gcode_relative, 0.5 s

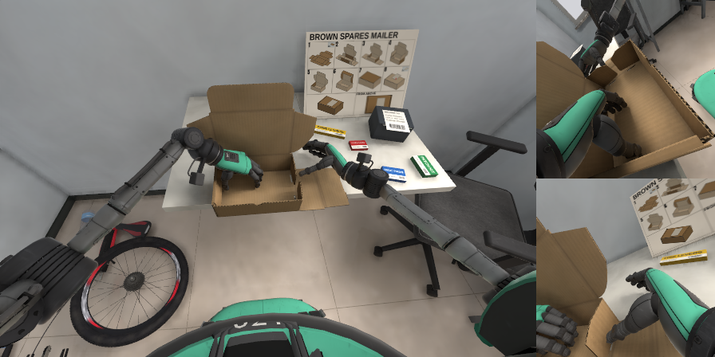R 553 -162 48, 23 91 -35, 97 -19 13, 96, tips 16 -13 123, 21 105 124, 4 106 125, -12 107 122, -27 102 104. L 483 38 17, 1 -1 -100, -7 100 -1, 79, tips 15 0 125, 21 -93 126, 4 -93 125, -12 -95 122, -28 -94 107. Base. Head -5 48. Camera 117 -8 536, 59 -6 -80, -9 -100 1

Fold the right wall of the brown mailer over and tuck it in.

T1 G91 G1 X-1.2 Y-31.9 Z10.6 A-0.1 B-0.2 C-1.1 S96.0
T1 M100 (thumb) -1.1 -0.8 -0.4
T2 G91 G1 X0.0 Y0.0 Z0.0 A0.0 B0.0 C0.0 S77.2
T2 M100 (thumb) -0.1 1.1 -0.4
